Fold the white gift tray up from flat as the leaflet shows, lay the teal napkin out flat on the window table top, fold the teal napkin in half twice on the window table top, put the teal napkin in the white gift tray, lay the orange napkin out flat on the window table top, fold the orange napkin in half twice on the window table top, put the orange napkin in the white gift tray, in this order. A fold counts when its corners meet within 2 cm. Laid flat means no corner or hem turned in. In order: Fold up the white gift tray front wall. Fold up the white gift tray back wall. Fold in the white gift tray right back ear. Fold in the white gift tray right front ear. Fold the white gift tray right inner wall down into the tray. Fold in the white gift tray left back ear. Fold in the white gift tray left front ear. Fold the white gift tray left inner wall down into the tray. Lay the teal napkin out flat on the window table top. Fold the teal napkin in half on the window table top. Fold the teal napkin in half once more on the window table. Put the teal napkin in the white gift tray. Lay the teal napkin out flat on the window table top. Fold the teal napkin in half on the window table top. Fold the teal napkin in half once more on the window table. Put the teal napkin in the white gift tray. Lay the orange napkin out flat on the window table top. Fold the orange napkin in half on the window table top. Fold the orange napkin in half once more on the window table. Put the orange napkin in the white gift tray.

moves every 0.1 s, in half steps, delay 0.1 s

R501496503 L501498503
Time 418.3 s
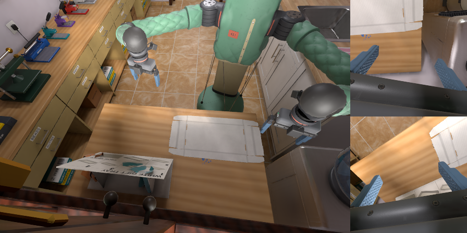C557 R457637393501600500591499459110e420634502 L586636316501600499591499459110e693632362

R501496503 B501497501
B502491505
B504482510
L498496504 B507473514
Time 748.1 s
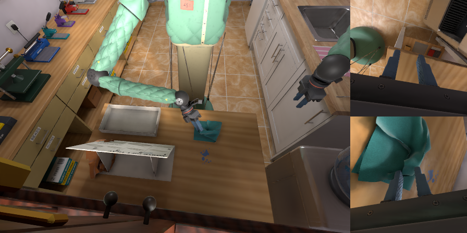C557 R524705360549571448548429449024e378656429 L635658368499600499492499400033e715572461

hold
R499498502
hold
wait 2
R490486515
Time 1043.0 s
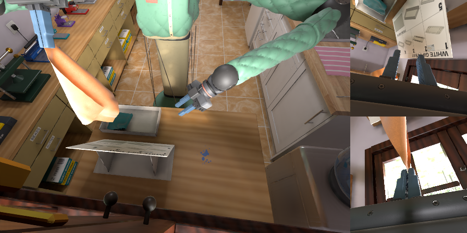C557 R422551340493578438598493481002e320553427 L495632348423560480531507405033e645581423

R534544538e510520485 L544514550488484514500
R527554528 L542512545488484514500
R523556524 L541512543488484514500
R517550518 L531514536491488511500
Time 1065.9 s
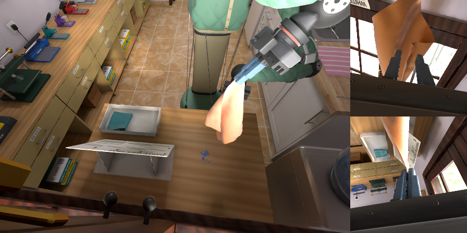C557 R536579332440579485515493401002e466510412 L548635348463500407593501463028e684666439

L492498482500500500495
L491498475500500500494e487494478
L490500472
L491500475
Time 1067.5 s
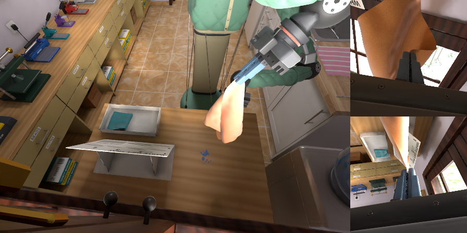C557 R536579332440579485515493401002e466511412 L546635338463500407593501463002e680665435

hold
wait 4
R497506501500502494500e507506494 L508500497504506491500
R496514498498502488500e502506494 L520502489507514483500
R497518497499502487500 L526500485508516481500
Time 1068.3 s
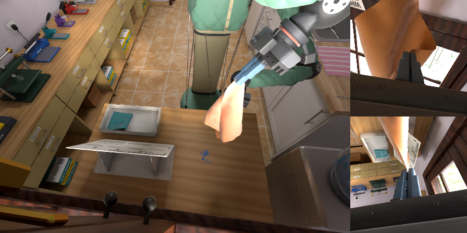C557 R536580332441580485515493401002e466510412 L546636338461502408592499461002e682663434

R499522497500502485500 L523502486508516480500
R497522497498502484500 L523502486508516480500
R497522497498502484500 L523502486510516480500
R496520498497502486500e491528490 L524500488510516480500
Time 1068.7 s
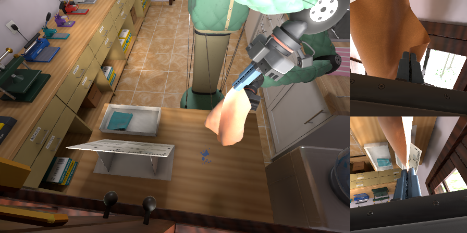C557 R536584330450585485513490401002e461513412 L552637334452513413586489451002e694648429

R498520499497502486500 L527500487509516478500
R499518497499502487500 L529500488508516480500
R499520497500502485500 L529500488510516480500e534410475
R498520495498502484500 L526504489510516480500
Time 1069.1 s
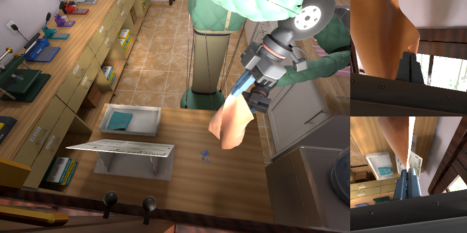C557 R536589329458590485510488401002e457517412 L558638331446526420578481441002e703631425

R495522496498502484500 L526502489509516478500
R497522497499502487500 L526504489508516480500
R497520497499504487500 L527502487510516480500
R498526495497504486500 L524504488510516480500
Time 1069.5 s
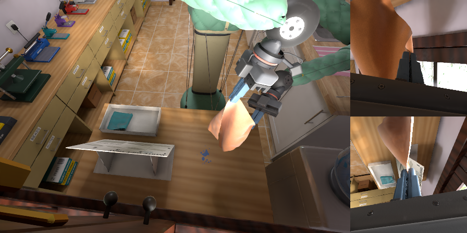C557 R536594328468593484507486401002e452522411 L564639328442539428568474431002e710614421

R499532493498502484500e492538488 L525506486509516478500
R499536493500502485500 L523506486509516478500
R499536493497502486500 L524502484510516480500
R499536493497502486500 L523502486510516480500
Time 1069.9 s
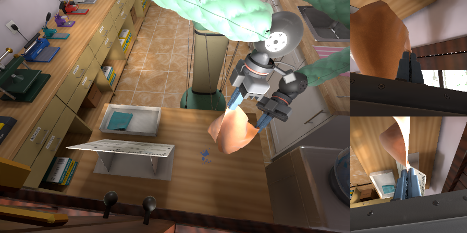C557 R536601326478596484504485401002e448527411 L570641324441552438555470422002e713598418

R499536493497502486500 L526502485509516478500
R499538493498502484500 L526504485509516478500e481444473
R499536491498502484500e496544488 L526504485508516480500
R500536494499502487500 L525502486508516480500
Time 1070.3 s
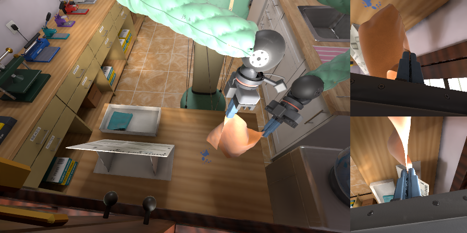C557 R536610323488598483501483401002e443535410 L576642320443565449540468414002e712585415

R502532494497502486500 L524502488510514480500
R500536496498502484500 L525504486511514479500
R498538495498502484500 L523504486509516478500
R497538497499502487500 L517502490508516480500
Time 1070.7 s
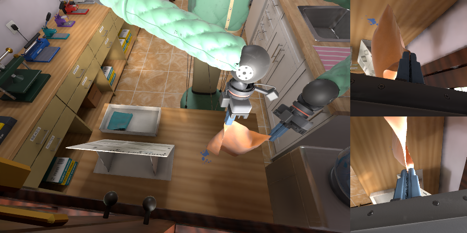C557 R537618321498598482497482402002e439542410 L582643316448576460526469409002e710578412

R499538497499502487500e499542491 L514502493508514481500
R499536497498502488500 L512502496507514483500
R499536497498502488500 L514502497507514483500
R499538497497502486500 L515502495508512481500
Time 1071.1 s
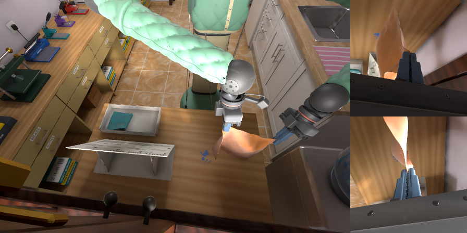C557 R537627320507598481494482402002e436549410 L585645314455584470511472405002e707575409

R499538497497502486500 L513500494508512481500
R499538497498502488500 L511500494508514481500
R499538497498502488500 L511500494508514481500
R502536496499502487500e502544494 L513500494508512481500
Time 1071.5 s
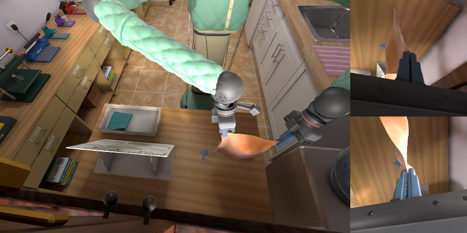C557 R537636319515597480491481402002e433557411 L588646312464591479499477403002e703573406

R501532498498502488500 L510500496507512483500
R500518500499502493500 L508498497
L502496501502502496500
hold
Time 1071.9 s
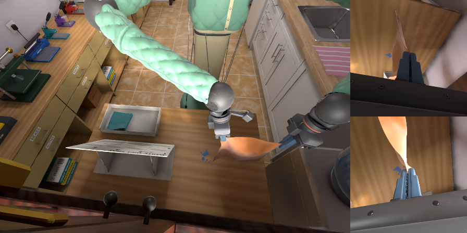C557 R537643317522595479489481402002e431563411 L591647310473595486489482402002e699571403

R498496504 L498496504
hold
hold
hold
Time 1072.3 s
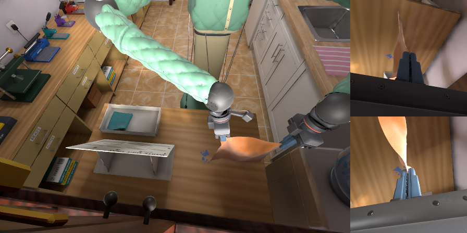C557 R537643318523595479489481402002e430563411 L591646311473595486489482402002e699571403

hold
hold
hold
hold
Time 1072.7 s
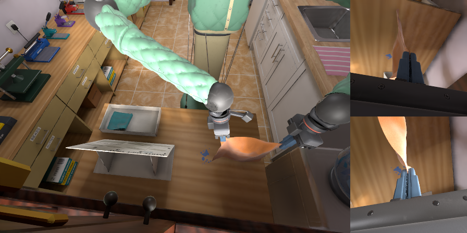C557 R537643317523595479489481402002e430563411 L591647310473595486489482402002e698571403

hold
hold
hold
hold
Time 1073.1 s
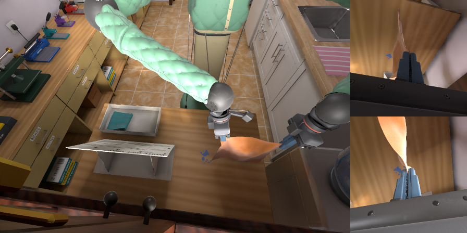C557 R537643317523595479489481402002e430563411 L591646310473595486489482402002e698571403

hold
hold
hold
R496502505 L500500506
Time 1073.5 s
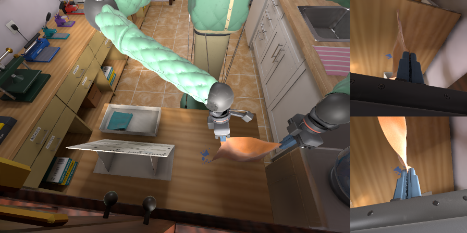C557 R537643317523595479489481402002e430563411 L591647310473595486489482402002e698571403

R494506509498500499500 L503504510e489506491
R492508510 L504506510498500499500
R492506510 L503504510
R492508510497500501500 L503506510497500501500
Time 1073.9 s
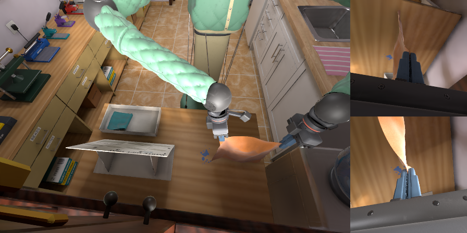C557 R536645318523595478489481403002e429563412 L592648312473595485489481402002e699571403

R493508508 L503506508
hold
R497498503 L498498504
hold
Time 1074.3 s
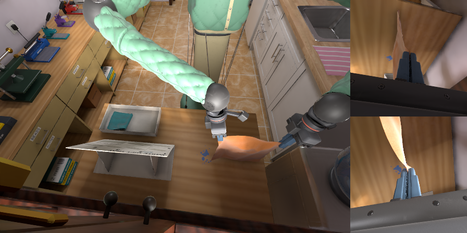C557 R536646319522595478489480403002e428564412 L593649312473595484489480403002e701572404

hold
hold
hold
hold
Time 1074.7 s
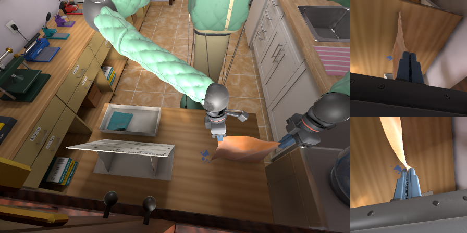C557 R535646319522595478489480403002e428564412 L592650313473595484489481403002e701572404

hold
hold
hold
hold
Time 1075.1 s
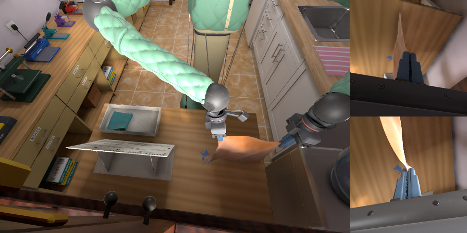C557 R535646319522595478489480403002e428564412 L593650313473595484489481403002e701572404

hold
hold
hold
hold
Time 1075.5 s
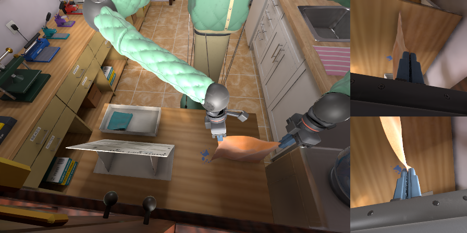C557 R535646319522595478489480403002e428564412 L592650313473595484489481403002e701572404

hold
hold
R500506515496498490500 L499504513498502499500
R500516526492496482500 L502514522494502500500
